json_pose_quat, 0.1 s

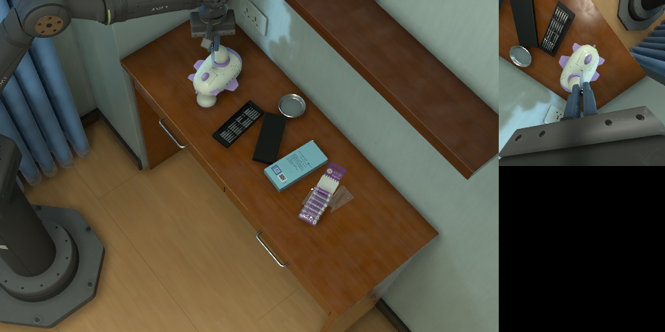R 369 -599 227, 0 0 -100, -23 97 0, 7. Camera -712 -754 1701, 45 1 -89, 11 -99 4
{"arm": {"position": [0.369, -0.599, 0.227], "rotation": [0.001, -0.117, 0.993, 0.001], "gripper": 0.007}}

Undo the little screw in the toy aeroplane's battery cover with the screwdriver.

{"arm": {"position": [0.369, -0.599, 0.225], "rotation": [0.001, -0.135, 0.991, 0.001], "gripper": 0.000}}
